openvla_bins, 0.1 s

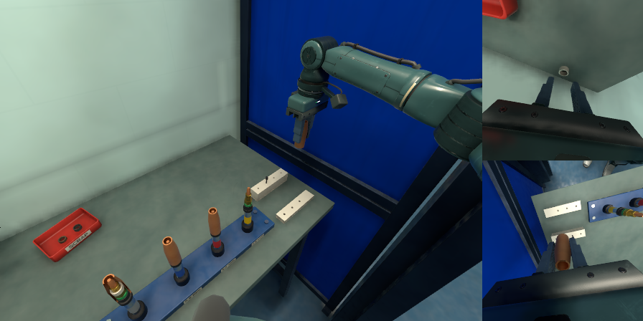R 166 -69 598, 0 77 63, -75 42 -52, 27. L -695 226 584, -39 51 77, -55 54 -64, 34. Base. Camera 596, 0 -77 -64

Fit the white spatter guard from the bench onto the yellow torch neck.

128 128 128 128 128 128 33 127 132 133 128 128 128 79 128 128 128
